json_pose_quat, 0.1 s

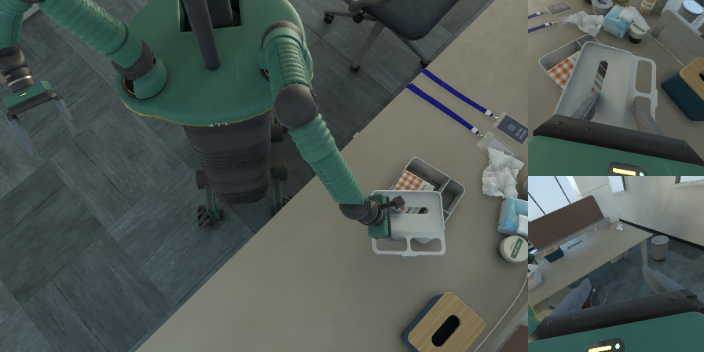R 238 -434 357, 81 30 -50, 30 -95 -9, 110. L 514 476 148, 7 57 -82, 99 -12 0, 69. Base. Camera 751 133 1432, -31 -2 -95, 9 99 -5
{"right": {"position": [0.238, -0.434, 0.357], "rotation": [0.113, -0.859, -0.109, -0.488], "gripper": 0.110}, "left": {"position": [0.514, 0.476, 0.148], "rotation": [0.199, -0.713, -0.634, -0.224], "gripper": 0.069}, "base": [0.000, 0.000, 0.000]}

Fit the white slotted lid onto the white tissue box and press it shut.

{"right": {"rotation": [0.112, -0.859, -0.109, -0.488]}, "left": {"position": [0.496, 0.508, 0.148], "rotation": [0.229, -0.615, -0.729, -0.193], "gripper": 0.059}}
